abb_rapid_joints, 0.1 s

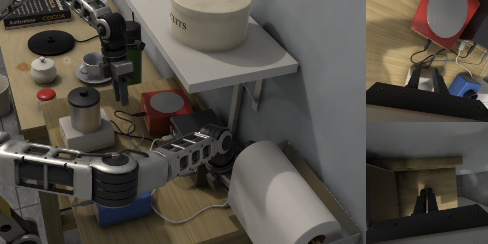R joints 94 39 -109 66 -95 62 -158, 620 -310 18, 32 -10 -94, 14 -98 15, 5. L joints 111 30 -110 101 -70 64 -107, 442 54 105, 4 -24 -97, 15 -96 24, 29. Torso joints 430. Camera 130 -1008 954, 33 69 -64, 92 -38 6
T_ROB_R: MoveAbsJ [94.0,38.7,-109.3,66.4,-95.1,62.5,-158.1], vmax, fine, tool0;
T_ROB_R: g_MoveTo 5.2;
T_ROB_L: MoveAbsJ [111.0,30.1,-110.0,100.9,-69.6,64.5,-106.6], vmax, fine, tool0;
T_ROB_L: g_MoveTo 28.7;
Set_torso [429.7];

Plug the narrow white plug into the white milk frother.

T_ROB_R: MoveAbsJ [95.8,40.2,-109.4,70.3,-95.7,64.0,-155.9], vmax, fine, tool0;
T_ROB_R: g_MoveTo 0.0;
T_ROB_L: MoveAbsJ [111.0,30.1,-109.9,101.0,-69.6,64.5,-106.6], vmax, fine, tool0;
